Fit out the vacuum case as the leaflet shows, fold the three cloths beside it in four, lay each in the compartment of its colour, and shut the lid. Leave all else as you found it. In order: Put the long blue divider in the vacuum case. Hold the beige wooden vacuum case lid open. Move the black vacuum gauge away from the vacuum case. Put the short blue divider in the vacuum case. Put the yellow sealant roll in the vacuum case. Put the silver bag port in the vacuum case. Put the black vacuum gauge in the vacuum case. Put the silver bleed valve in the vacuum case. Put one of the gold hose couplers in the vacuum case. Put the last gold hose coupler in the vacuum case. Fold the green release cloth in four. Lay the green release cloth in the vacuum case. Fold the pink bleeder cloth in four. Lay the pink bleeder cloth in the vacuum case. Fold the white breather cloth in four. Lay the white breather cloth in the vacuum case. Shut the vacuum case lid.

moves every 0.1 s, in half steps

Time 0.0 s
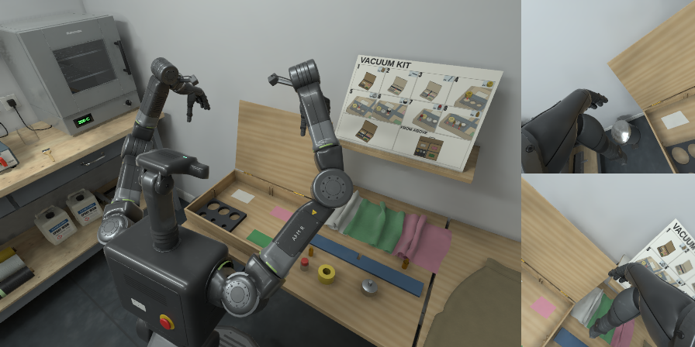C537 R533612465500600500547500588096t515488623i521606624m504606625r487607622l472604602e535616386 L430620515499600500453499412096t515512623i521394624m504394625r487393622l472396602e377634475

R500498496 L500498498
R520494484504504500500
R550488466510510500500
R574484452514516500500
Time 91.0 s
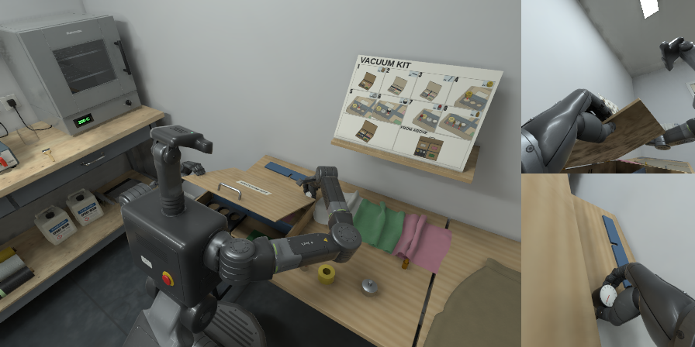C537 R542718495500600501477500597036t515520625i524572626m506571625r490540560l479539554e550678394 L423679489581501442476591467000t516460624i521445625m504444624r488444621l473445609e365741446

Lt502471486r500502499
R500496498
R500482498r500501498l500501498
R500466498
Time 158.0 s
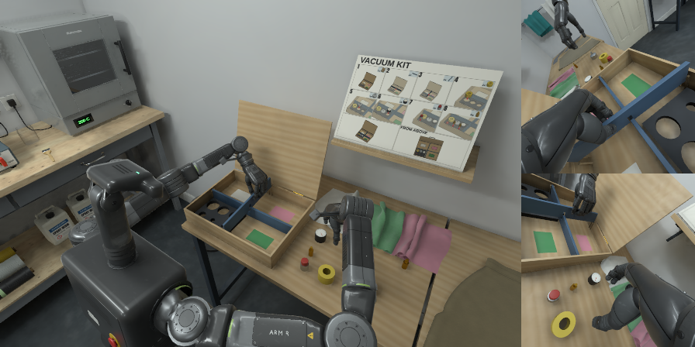C537 R547680410500600501494499600075t515501625i523592626m506592626r490540566l478539559e533652313 L481701479496599491430503571003t516464625i522446626m503447625r487450621l473452608e405666462

hold
L498498500
hold
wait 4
L498498500498500500500
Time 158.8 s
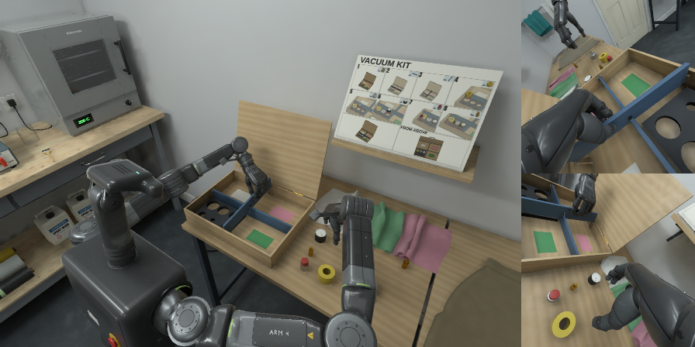C537 R547681410500600501494499600075t515501625i523592626m506592626r490540566l478539559e533652313 L481702479495599491430503571003t516464625i522445626m503447625r488449622l473452608e405667462

hold
L498496500498500502500
L496494500498500502500
L496494500498500502500
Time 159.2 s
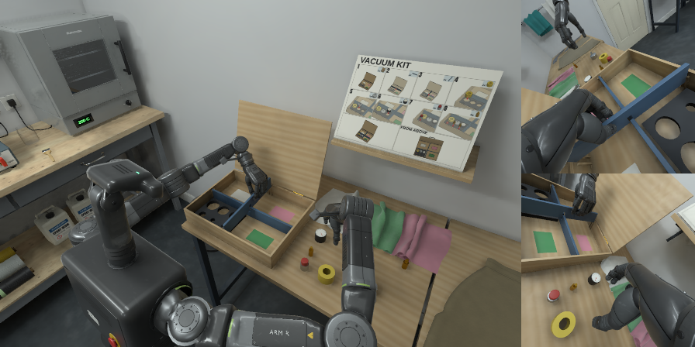C537 R547681410500600501494499600075t515501625i523592626m506592626r490540566l478539559e533652313 L481701479495599490430504571003t516464625i522445626m503447625r488449622l473452608e406666462

hold
L498496498496500502500
L496496498
hold
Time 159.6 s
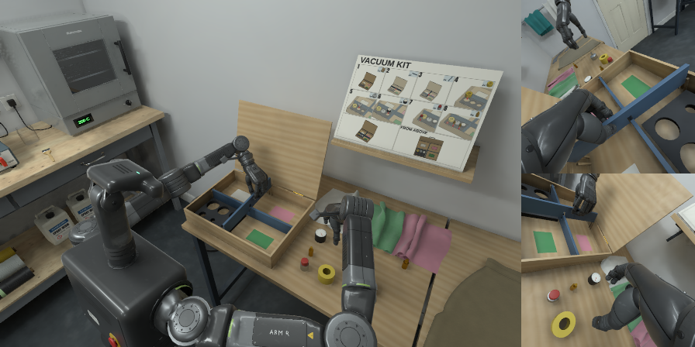C537 R547681410500600501494499600075t515501625i523592626m506592626r490540566l478539559e533652313 L481701479494599488430504571003t516464625i522446626m503447625r488449622l473452608e408665461

L496496498
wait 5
L494498498
hold
hold
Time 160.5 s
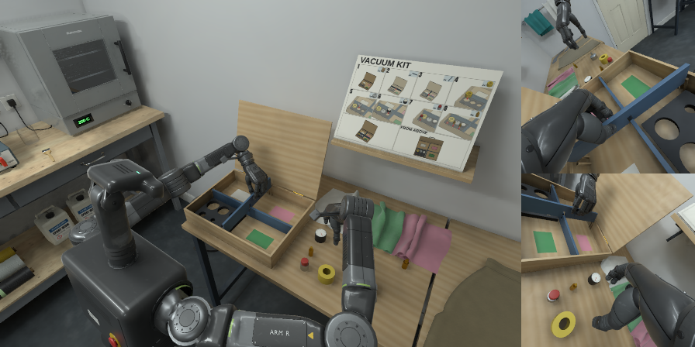C537 R547681410500600501494499600075t515501625i523592626m506592626r490540566l478539559e533652313 L481701479493599488430504571003t516464625i522446626m503447625r488449622l473452608e407665461

hold
L494498500500498500500
hold
hold
